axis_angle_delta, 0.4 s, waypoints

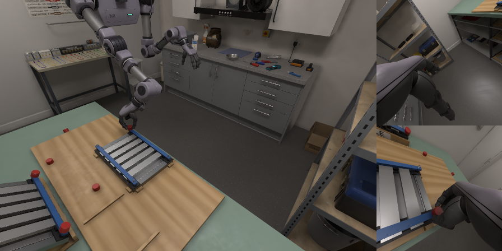R 538 -338 70, 1 0 -100, -74 -67 -1, 18, tips 15 31 124, 22 65 125, 5 64 125, -12 42 56, -28 40 51. L 410 260 214, 0 0 -100, -100 0 0, 96, tips 15 12 123, 26 -105 124, 5 -106 125, -16 -106 122, -40 -102 103. Base. Camera 1247 -706 634, -52 61 -60, 75 66 2

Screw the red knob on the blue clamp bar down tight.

right position: 0.1 0.1 -0.1; rotation: 0.00 0.01 1.00 13.4; gripper: 2.1; thumb: 0.0 -0.2 0.0; index: 0.0 0.1 0.0; middle: 0.0 0.1 0.0; ring: 0.0 -0.1 0.0; little: 0.0 -0.1 0.0
left position: -0.1 0.0 0.0
base: 0.0 0.0 0.0
